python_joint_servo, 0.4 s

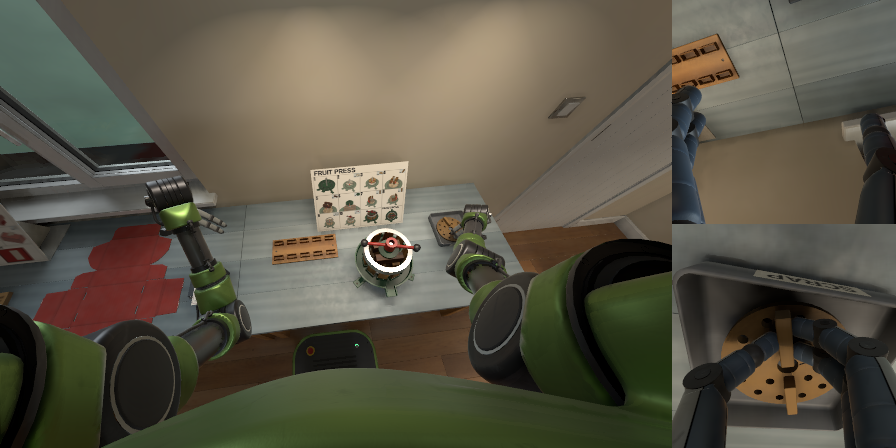R joints 39 34 36 -28 -38 -127, 540 -624 31, 6 6 -100, -29 96 4, 6, tips 0 -11 145, 12 13 146, -12 13 146. L joints 18 13 118 -25 -96 -135, 528 398 317, 16 -6 -99, 34 94 0, 126, tips 0 75 146, 12 -74 147, -12 -74 146. Torso joints 740. Base. Head -6 59. Camera 102 -8 950, 51 -5 -86, -10 -99 0
right.servo_j([0.689, 0.588, 0.631, -0.486, -0.672, -2.221])
right.gripper.move(0.006)
right.move_thumb(0.000, -0.011, 0.145)
right.move_index(0.012, 0.013, 0.146)
right.move_middle(-0.012, 0.013, 0.146)
left.servo_j([0.312, 0.222, 2.054, -0.443, -1.678, -2.357])
left.gripper.move(0.126)
left.move_thumb(0.000, 0.075, 0.146)
left.move_index(0.012, -0.074, 0.147)
left.move_middle(-0.012, -0.074, 0.146)
torso.move(0.740)
base.move(0.000, 0.000, 0.000)
head.move(-0.101, 1.029)

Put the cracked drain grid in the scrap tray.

right.servo_j([0.690, 0.580, 0.654, -0.473, -0.685, -2.236])
right.gripper.move(0.017)
right.move_thumb(0.000, -0.018, 0.145)
right.move_index(0.012, 0.019, 0.146)
right.move_middle(-0.012, 0.019, 0.147)
left.move_index(0.012, -0.073, 0.147)
